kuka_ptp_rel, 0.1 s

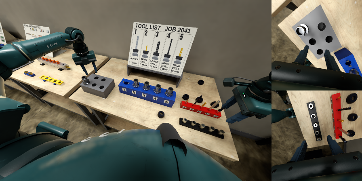R joints 97 69 -96 119 -87 90 -37, 389 -293 991, 0 0 -100, 100 -6 0, 60. L joints 89 68 -88 86 -90 91 -122, 477 436 980, 0 0 -100, 64 -77 0, 48. Torso joints 410. Base. Head 17 48. Camera 104 23 1335, 63 19 -75, 29 -96 0

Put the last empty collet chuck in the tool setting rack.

L: PTP_REL {A1 -0.44, A2 1.17, A3 0.21, A4 -2.02, A5 -0.12, A6 -0.26, A7 -3.19}
